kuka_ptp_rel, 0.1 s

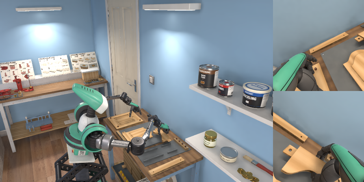R joints 101 39 -82 91 58 -67 51, 671 -113 63, 4 4 -100, 99 9 5, 40, tips 15 19 124, 23 73 125, 7 74 125, -10 43 56, -22 42 51. L joints 86 67 -57 118 71 -78 60, 547 210 112, -5 -26 -96, -99 -11 8, 72, tips 15 12 123, 15 -106 124, 6 -44 74, -10 -40 66, -22 -39 59. Torso joints 136. Base. Camera -81 -1460 1089, 33 86 -38, 93 -37 -2

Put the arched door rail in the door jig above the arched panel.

R: PTP_REL {A1 0.32, A2 -1.99, A3 -0.53, A4 -0.85, A5 -0.38, A6 -0.27, A7 1.00}
R: GRIP(25.0)
L: GRIP(72.1)
